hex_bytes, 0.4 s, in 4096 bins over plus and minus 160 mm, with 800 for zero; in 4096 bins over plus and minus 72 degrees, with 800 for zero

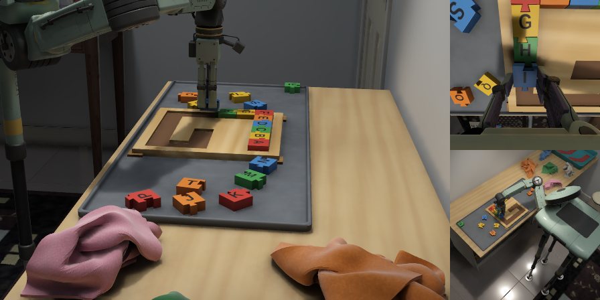R -34 451 1622, 0 100 0, -10 0 -100, 42. Base. Camera 517, 0 34 94, 100 -1 0

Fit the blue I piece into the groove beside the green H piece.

80D807854800800800B88800800800
